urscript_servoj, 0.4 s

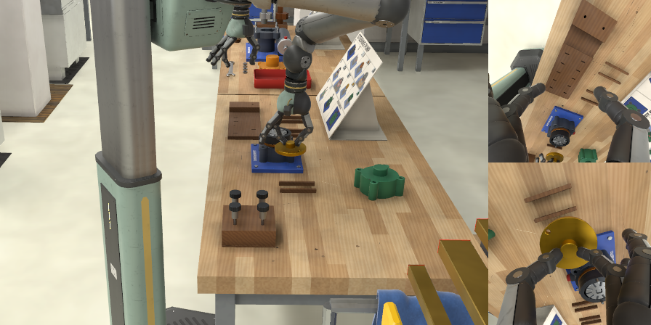R joints 83 35 -118 129 -67 -23 43, 313 -143 120, -2 2 -100, -74 67 3, 17, tips 0 -18 144, 23 78 145, 0 17 146, -23 84 143. L joints 107 63 -124 123 -70 -3 -41, 416 322 218, 0 0 -100, 99 -15 0, 69, tips 0 44 145, 23 -102 129, 0 -42 147, -23 -102 129. Torso joints 921. Base. Camera -657 -1524 806, 47 78 -41, 86 -51 1
servoj([1.4418, 0.6043, -2.0538, 2.2549, -1.1612, -0.4075, 0.7438]) # right
rq_move(220) # right
set_thumb([0.000, -0.018, 0.144]) # right
set_index([0.023, 0.078, 0.145]) # right
set_middle([0.000, 0.017, 0.146]) # right
set_ring([-0.023, 0.084, 0.143]) # right
servoj([1.8750, 1.0936, -2.1556, 2.1431, -1.2290, -0.0516, -0.7171]) # left
rq_move(115) # left
set_thumb([0.000, 0.044, 0.145]) # left
set_index([0.023, -0.102, 0.129]) # left
set_middle([0.000, -0.042, 0.147]) # left
set_ring([-0.023, -0.102, 0.129]) # left
set_torso([0.921])
set_base([0.000, 0.000, 0.0000])

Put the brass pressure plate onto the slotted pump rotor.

servoj([1.4927, 0.4032, -1.9583, 2.1882, -1.2320, -0.2872, 1.2061]) # right
rq_move(249) # right
set_thumb([0.000, 0.012, 0.126]) # right
set_middle([0.000, -0.028, 0.115]) # right
set_ring([-0.023, 0.090, 0.139]) # right
servoj([1.8728, 1.0948, -2.1568, 2.1441, -1.2267, -0.0550, -0.7177]) # left
rq_move(114) # left
set_middle([0.000, -0.043, 0.147]) # left
set_ring([-0.023, -0.102, 0.128]) # left
set_torso([0.923])
